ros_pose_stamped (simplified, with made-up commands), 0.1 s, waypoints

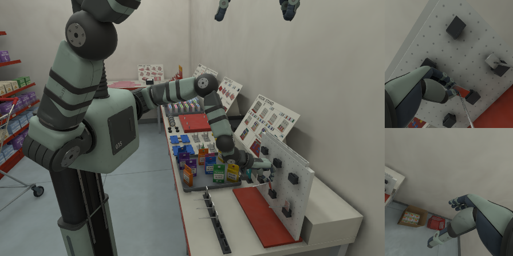R 526 -212 1554, 0 0 -100, 100 0 0, 81, tips 13 -10 103, 18 89 104, 3 89 105, -11 90 102. L 625 218 991, 38 19 -91, -82 -38 -42, 0, tips 13 -33 104, 20 -45 105, 6 -45 105, -9 -35 47. Base. Camera 545 -596 1523, -26 89 -38, 96 28 0
right_pose: {position: {x: 0.5264, y: -0.2122, z: 1.5542}, orientation: {x: -0.707, y: -0.707, z: 0.001, w: 0.001}}
right_gripper: {position: 0.0806}
right_thumb: {thumb_x: 0.0125, thumb_y: -0.0103, thumb_z: 0.1033}
right_index: {index_x: 0.0178, index_y: 0.0890, index_z: 0.1043}
right_middle: {middle_x: 0.0033, middle_y: 0.0895, middle_z: 0.1053}
right_ring: {ring_x: -0.0106, ring_y: 0.0899, ring_z: 0.1022}
left_pose: {position: {x: 0.6246, y: 0.2179, z: 0.9911}, orientation: {x: -0.823, y: 0.525, z: -0.113, w: 0.184}}
left_gripper: {position: 0.0000}
left_thumb: {thumb_x: 0.0127, thumb_y: -0.0328, thumb_z: 0.1036}
left_index: {index_x: 0.0200, index_y: -0.0448, index_z: 0.1046}
left_middle: {middle_x: 0.0056, middle_y: -0.0449, middle_z: 0.1048}
left_ring: {ring_x: -0.0087, ring_y: -0.0353, ring_z: 0.0473}
base: {forward: 0.0000, left: 0.0000, turn_left: 0.000}

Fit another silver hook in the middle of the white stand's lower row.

right_pose: {position: {x: 0.5264, y: -0.2120, z: 1.5542}, orientation: {x: -0.707, y: -0.707, z: 0.000, w: 0.000}}
left_pose: {position: {x: 0.6285, y: 0.2195, z: 0.9872}, orientation: {x: -0.833, y: 0.511, z: -0.108, w: 0.182}}
left_thumb: {thumb_x: 0.0136, thumb_y: -0.0435, thumb_z: 0.0999}
left_index: {index_x: 0.0186, index_y: -0.0392, index_z: 0.1023}
left_middle: {middle_x: 0.0052, middle_y: -0.0392, middle_z: 0.1020}
left_ring: {ring_x: -0.0087, ring_y: -0.0353, ring_z: 0.0472}
base: {forward: 0.0001, left: 0.0005, turn_left: -0.001}
